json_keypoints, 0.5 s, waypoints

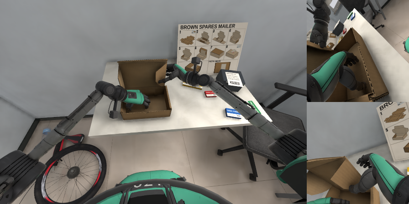R 583 -89 136, 11 91 -39, 99 -12 0, 75, tips 14 -1 124, 21 90 126, 4 89 125, -12 89 122, -28 91 108. L 469 38 17, 18 0 -98, -11 99 -2, 72, tips 14 -2 124, 21 -89 125, 4 -89 125, -13 -90 122, -27 -90 109. Base. Head -5 48. Camera 117 -7 535, 59 -6 -80, -9 -100 1
{"right": {"points": [569.5, -198.4, 183.0, 535.7, -82.8, 136.4, 630.4, -94.5, 136.4], "thumb": [14.4, -1.0, 123.6], "index": [21.4, 89.6, 125.8], "middle": [4.3, 89.3, 125.3], "ring": [-12.1, 89.4, 121.5], "little": [-27.6, 91.4, 108.5]}, "left": {"points": [446.7, 38.4, 135.3, 463.8, 83.8, 16.3, 473.5, -7.3, 18.2], "thumb": [14.2, -2.5, 123.7], "index": [20.7, -89.4, 125.1], "middle": [4.1, -88.8, 125.0], "ring": [-12.6, -89.5, 121.9], "little": [-27.4, -90.1, 108.9]}, "base": [0.0, 0.0, 0.000], "head": [-0.087, 0.836]}

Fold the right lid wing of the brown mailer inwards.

{"right": {"points": [617.2, -183.4, 173.2, 592.6, -67.0, 130.1, 672.2, -77.8, 130.3], "thumb": [16.8, 6.0, 124.2], "middle": [4.3, 88.7, 125.4], "ring": [-12.1, 89.6, 121.5], "little": [-27.7, 91.5, 108.5]}, "left": {"points": [447.5, 41.3, 124.1, 463.9, 84.1, 4.8, 473.1, -3.5, 7.2], "thumb": [15.1, -6.1, 124.3], "index": [21.0, -87.9, 125.4], "middle": [4.1, -88.6, 125.0], "ring": [-12.6, -90.4, 121.7], "little": [-27.3, -90.9, 108.4]}, "base": [0.1, 0.0, 0.000]}
